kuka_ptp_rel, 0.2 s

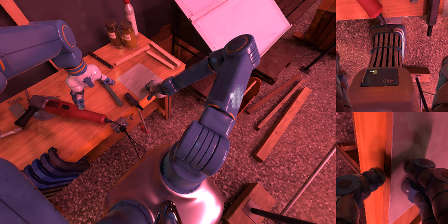R joints 76 57 46 124 21 -33 -91, 454 -343 925, 65 2 -76, 76 2 65, 19, tips 0 -19 116, 15 23 118, -15 23 118. L joints -47 41 -17 89 -7 63 126, 441 -74 1187, 0 0 -100, 0 -100 0, 115, tips 0 72 116, 15 -71 117, -15 -71 117. Torso joints 306. Camera 26 -45 1621, 33 -33 -88, -71 -71 0

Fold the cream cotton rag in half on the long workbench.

R: PTP_REL {A1 0.27, A2 -0.12, A3 0.31, A4 0.47, A5 -0.07, A6 -0.40, A7 0.42}
R: GRIP(6.9)
R: SET_thumb({thumb_x 0.0, thumb_y 3.7, thumb_z 0.1})
R: SET_index({index_x -0.2, index_y -1.8, index_z -0.2})
R: SET_middle({middle_x -0.1, middle_y -3.0, middle_z -0.2})
